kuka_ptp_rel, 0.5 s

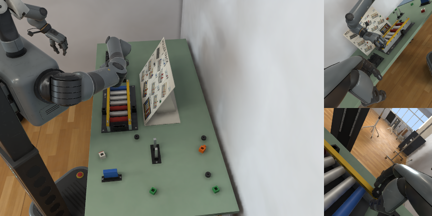R joints 65 2 -63 48 97 -86 -98, 496 118 851, 0 0 -100, -85 52 0, 30, tips 17 24 123, 26 71 124, 6 71 125, -13 40 66. L joints 47 113 -74 114 146 -41 -79, 408 420 952, 1 -1 -100, -50 86 -1, 14, tips 17 -25 124, 25 -67 125, 6 -44 75, -13 -41 66. Torso joints 715. Base. Camera -231 -931 1932, 52 46 -72, 67 -74 1

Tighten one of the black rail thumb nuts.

R: PTP_REL {A1 0.31, A2 -0.95, A3 -0.01, A4 -1.15, A5 -0.03, A6 -0.25, A7 -0.25}
R: GRIP(25.7)
R: SET_thumb({thumb_x -0.6, thumb_y 5.0, thumb_z 0.0})
R: SET_index({index_x 0.1, index_y 2.6, index_z 0.1})
R: SET_middle({middle_x 0.0, middle_y 1.7, middle_z -0.3})
L: PTP_REL {A1 -0.04, A2 -0.23, A3 -0.15, A4 -0.59, A5 0.42, A6 -0.26, A7 -0.58}
L: GRIP(14.2)
